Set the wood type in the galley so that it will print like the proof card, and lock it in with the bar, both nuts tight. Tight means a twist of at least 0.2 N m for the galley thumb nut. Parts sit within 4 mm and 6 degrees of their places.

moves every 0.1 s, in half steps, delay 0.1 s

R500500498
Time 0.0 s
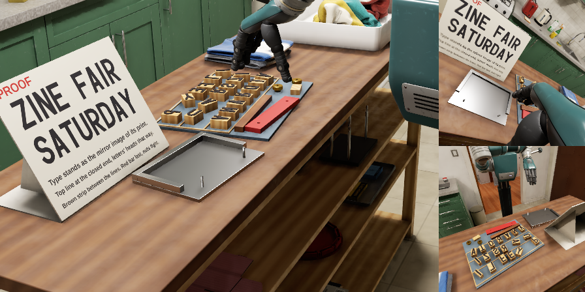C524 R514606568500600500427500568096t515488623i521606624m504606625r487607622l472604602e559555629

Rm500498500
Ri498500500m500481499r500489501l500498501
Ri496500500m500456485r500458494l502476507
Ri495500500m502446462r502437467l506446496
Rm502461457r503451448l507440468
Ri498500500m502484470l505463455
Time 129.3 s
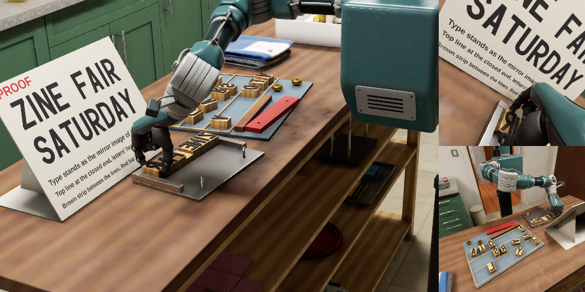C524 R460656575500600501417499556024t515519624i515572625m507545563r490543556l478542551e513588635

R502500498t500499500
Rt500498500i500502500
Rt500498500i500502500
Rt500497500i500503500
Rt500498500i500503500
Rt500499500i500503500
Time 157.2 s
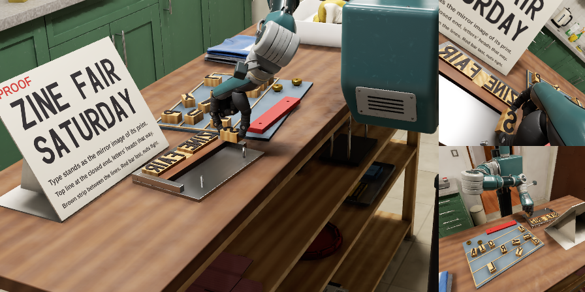C524 R499651603500600500417500555023t515521624i515573625m506545562r490543556l478542551e538583667

hold
R500502498
R501506496500502500500
R501512496
R499516496
R498518498
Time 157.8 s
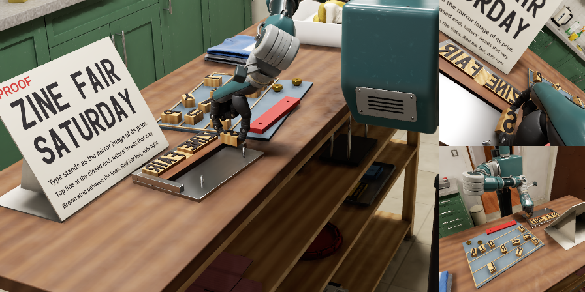C524 R499653603500600500417500556023t515521624i515573625m506545562r490543556l478542551e538585667

R500516498
R500512498
R500508498
hold
R502500500
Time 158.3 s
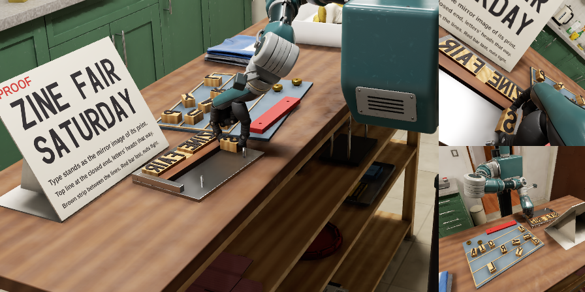C524 R498656603500600500417500556023t515521624i515573625m506545562r490543556l478542551e538587667

R502500500
hold
R500500498
Rt500509498i501492498
Rt500503500i500497500
Rt500499500i500501500
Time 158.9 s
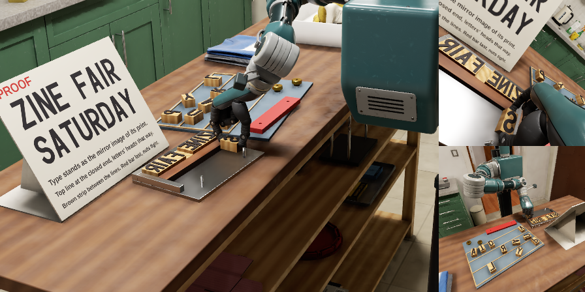C524 R499656604500600500417500556024t515520624i515573625m506545562r490543556l478542551e538587667

Rt500499500i500501500
Rt500499500i500502500
Rt500498500i500503500
Rt500497500i500504500
Ri500504500
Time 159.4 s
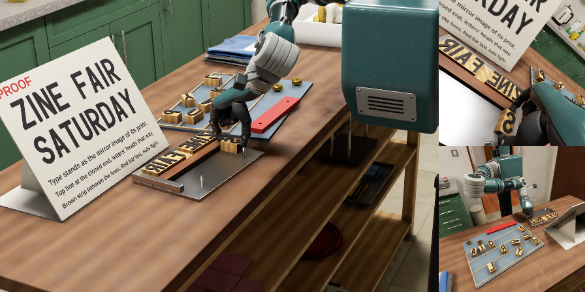C524 R499656604500600500417500556028t515517625i515576625m506545562r490543556l478542551e538587667

Ri500503500
hold
R500500498
R498500500
R493500503e503492503
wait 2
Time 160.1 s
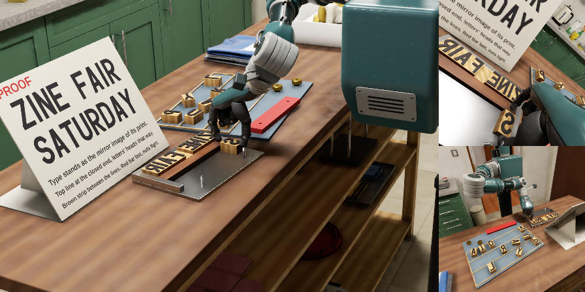C524 R498656604500600500417500556031t515515625i515579625m506545562r490543556l478542551e538586668

Ri500499500
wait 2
R500494498
R501488496
R500478498
R500472498m500500501
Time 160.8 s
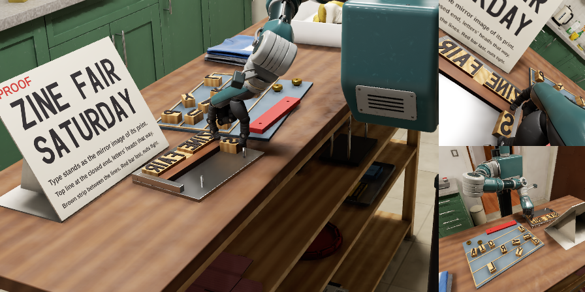C524 R498654604500600500417500556031t515515625i515578625m506545562r490543556l478542551e539585668

R500468500m500499505r500499502l500499501
R500470500m500499506r500498506l501498505
R499476504500496500500m500500506r500498504l500498504
R498480508500490500500m500500506r500498506l501498505
R496484520500484500500m500500505r500499505l500499504
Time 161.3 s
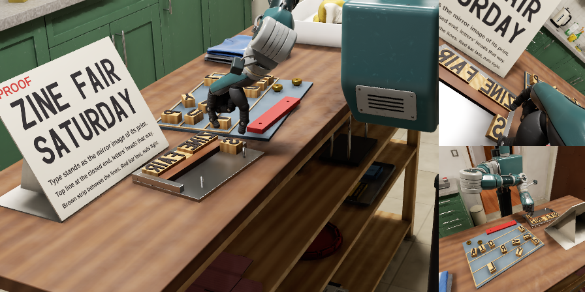C524 R497648605500600500416500555031t515515625i515578625m506544569r490541561l478540555e542581670

R496488530500478500500l501500504
R493492541500472500500m500500502r500500502l500500502e575486541
R492492547500466500500r500500501
R488494555500462500500
R487498559500460500500
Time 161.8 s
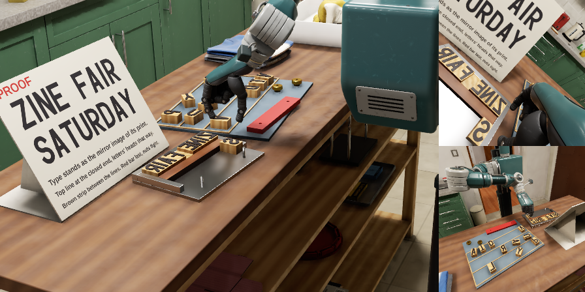C524 R495645615500600500406501534031t515515625i515578625m506544574r490540566l479539559e560578679

R487500559500458502500
R490500557500458502500
R489502559500458500500e574496516
R489500561500458500500
R487500561500458500500
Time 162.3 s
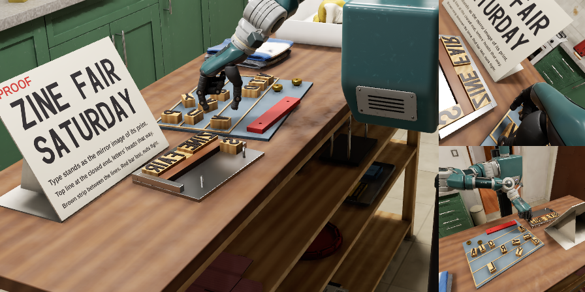C524 R492645631501600499400501498031t515515625i515578625m506544574r490540566l478539559e579578684

R487500561502458500500i500501500
R485500560502458502500
R487500561500458502500
R489502559500458500500
R489500559502458500500
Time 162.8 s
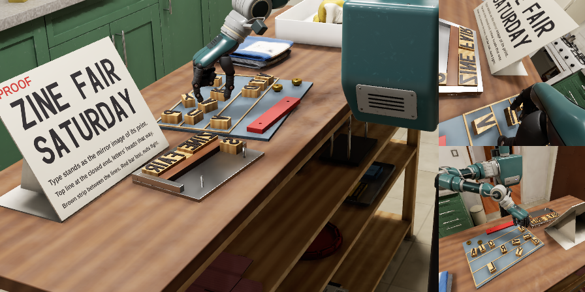C524 R488646646500600499407500463031t515515625i515578625m506544574r490540566l478539559e585579685

R488502557502458500500
R489504553500460500500
R490506545500466500500
R492508535500472502500
R494510525500480502500
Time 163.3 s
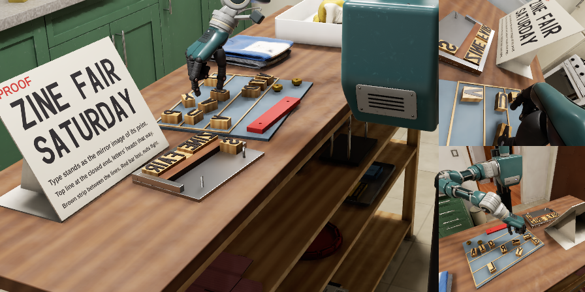C524 R485647660500600500424500436031t515515625i515578625m506544574r490540566l478539559e581585685

R498514518500486500500
R500518510
R500520502
R500518498
R501514496502500500500
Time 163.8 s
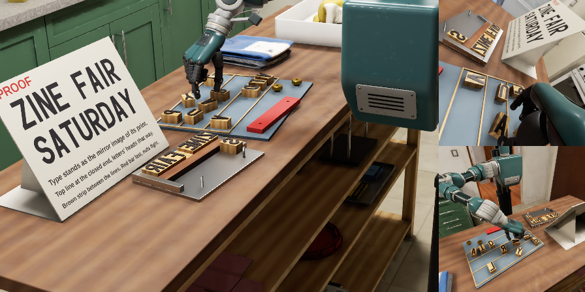C524 R485651664500600499429499429031t515515625i515578625m506544574r490540566l478539559e579587685

R501508496
hold
hold
hold
R500502498
R500506498
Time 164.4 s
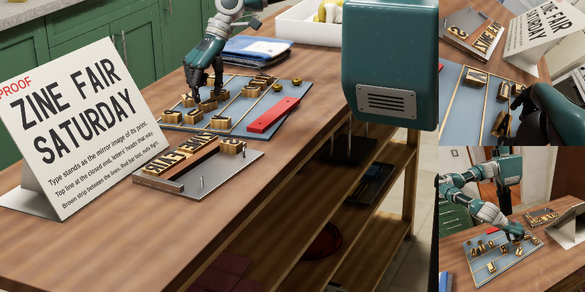C524 R484653664500600500429500429031t515515625i515578625m506544574r490540566l478539559e579588685

R500512498
R498514498e496500501
R498512498
R498508498
R503508497
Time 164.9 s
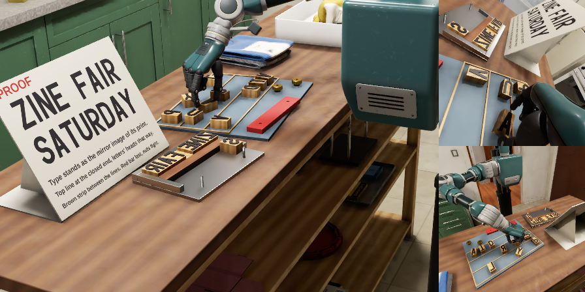C524 R484656664500600500429500429031t515515625i515578625m506544574r490540566l478539559e578588685

R503506497
hold
hold
Rt500503500i500497500
Rt500505500i500495500
Rt500505500
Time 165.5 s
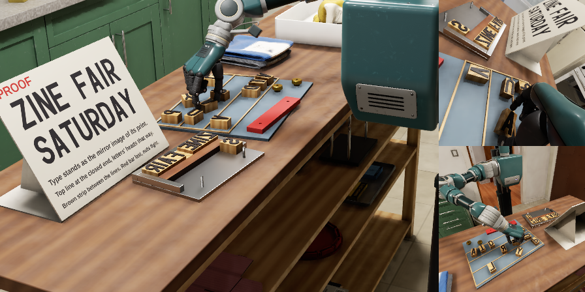C524 R484657664500600500429500429027t515517625i515576625m506544574r490540566l478539559e578589685

Rt500505500i500495500
Rt500500499i500498500
Rt500504499i500496499
Rt501508499i501492499m500500497r500500498l500501498
Rt501512498i501489498r500500497l501500497
Rm500500497r500500497l501501497
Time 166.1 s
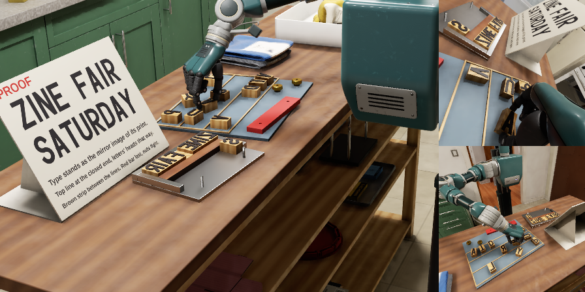C524 R484657664500600500429500429023t515520624i515573625m506544573r490540565l478540558e578589685

Rt501512498i501489498m500500497r500500497l501501498
Ri501488498m500500497r500500497l500500498
Rm500500497r500500497l500500498
Rm500500497r500500497l500500498
hold
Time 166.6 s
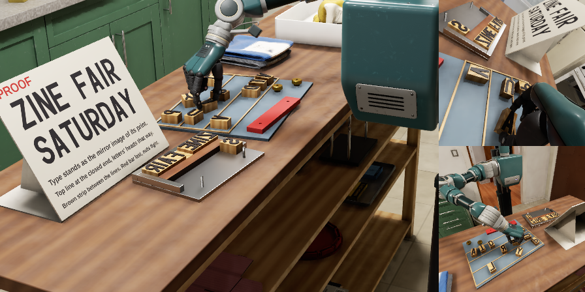C524 R484657664500600500429500429023t515521624i515573625m506544568r490540560l479540554e578589685

R500496498m500500497r500501498l500501498
R501492496
R501482496
R501474496t500512498m500501498r500501498l500501499
R500466498
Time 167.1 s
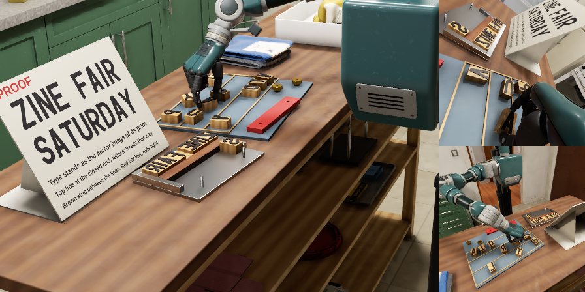C524 R484655664500600500429500429023t515521624i515573625m507544564r490541557l479541552e579588685

R500462498
R499464494500502500500r499502499
R501474486500506500500
R503482476500512500500
R505484466500518500500e512482501
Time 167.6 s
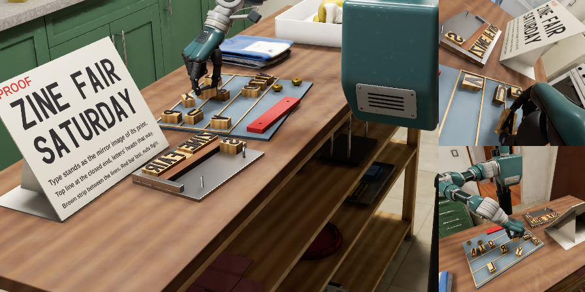C524 R484647663500600500427500431023t514521624i515573625m506545563r490543556l478542551e580585685

R506484454500526500500
R508488444500532500500
R512492435500536500500
R515496430500540500500
R516500428500542500500
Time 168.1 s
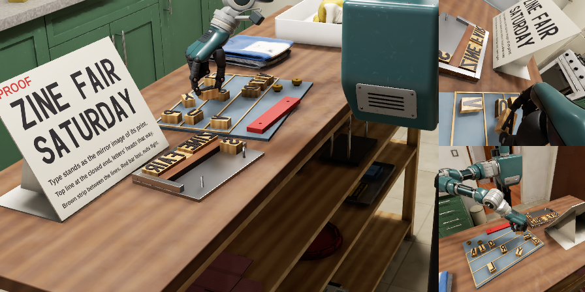C524 R486645650500600500412500452023t514521624i515573625m506545563r490543556l478542551e584579685

R511502429500542500500e485474495
R509500428500542500500
R507498430500542500500
R509498428500542500500
R509500428500542500500
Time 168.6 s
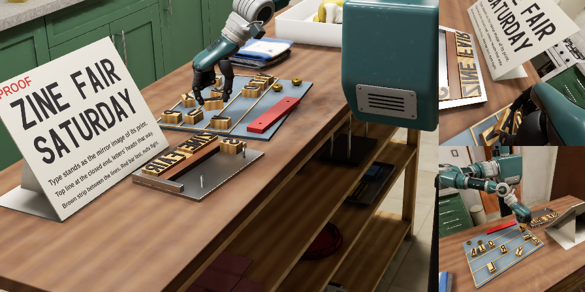C524 R489645633500600500401500486023t514521624i515573625m506545563r490543556l478542551e577575683

R509498428500544500500
R507498428500544500500e423494479
R507498428500542500500
R509500428500542500500
R511502429500542500500
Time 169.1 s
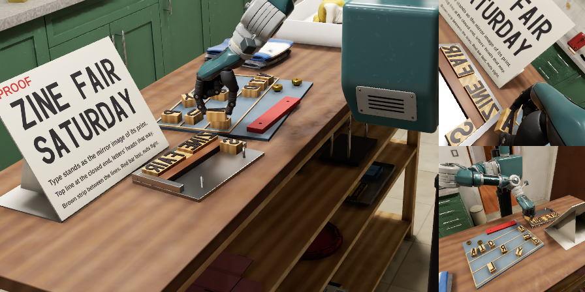C524 R491645616500600500402500522023t514521624i515573625m506545563r490543556l478542551e556575677

R513504431500540500500
R512506437500534500500e411502446
R510508445500530500500
R507510457500524498500
R504512470500516498500
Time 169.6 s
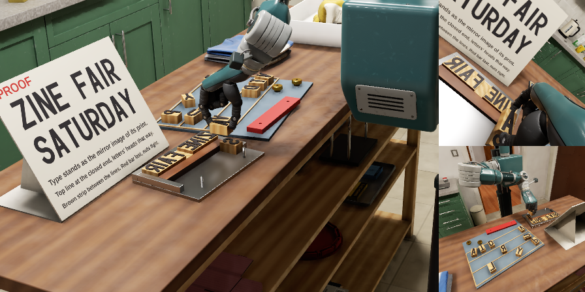C524 R494646601499600500414500551023t514521624i515573625m506545563r490543556l478542551e535576664

R501512484500510500500
R502518492500504500500
R503520497
R500516498
R501510496
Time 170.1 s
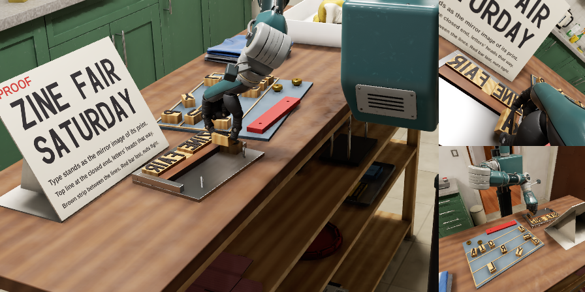C524 R494650598500600500417500556023t514521624i515573625m506545563r490543556l478542551e532579662

hold
hold
hold
R502502498
R503506497500500502500
R503510497
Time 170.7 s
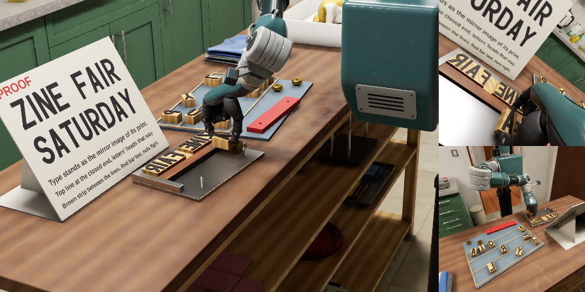C524 R495651598500600500417500556023t514521624i515573625m506545563r490543556l478542551e532580661

R503512497
R503514497
R503514497e498504498
R500512498
R500508498
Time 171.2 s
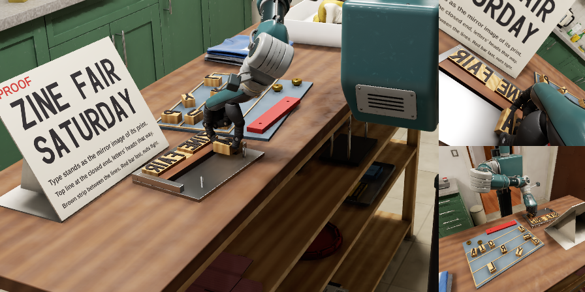C524 R495655598499600499417500556023t514521624i515573625m506545563r490543556l478542551e531582661

R502502500
R504502501
R502500502
hold
R500500500
